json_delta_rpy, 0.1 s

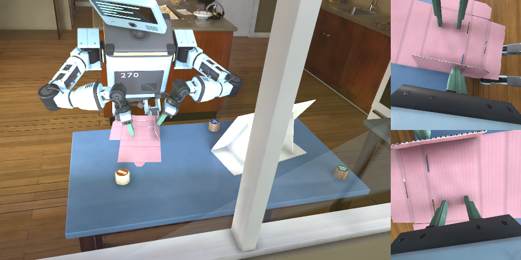R 435 -72 16, 0 26 -97, 100 0 0, 40. L 413 64 41, -7 -46 -88, -99 15 0, 0. Base. Camera 1790 -167 882, -81 25 -53, 24 97 8

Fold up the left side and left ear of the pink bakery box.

{}
